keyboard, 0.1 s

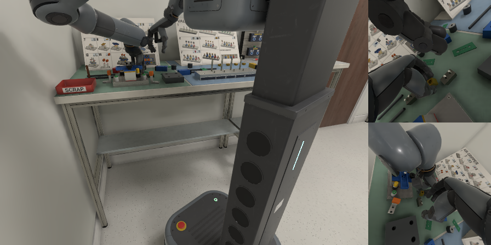R -119 117 914, 0 100 0, -92 0 39, 36, tips 17 20 124, 26 73 125, 6 73 125, -13 40 66. L -219 229 950, 1 100 -1, 8 -1 -100, 23, tips 17 -27 123, 25 -67 124, 6 -66 125, -13 -40 67. Base. Camera 1104, 0 48 88, 100 -1 0

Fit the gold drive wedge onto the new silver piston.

L> x7 index 0 2 0 middle 0 2 0
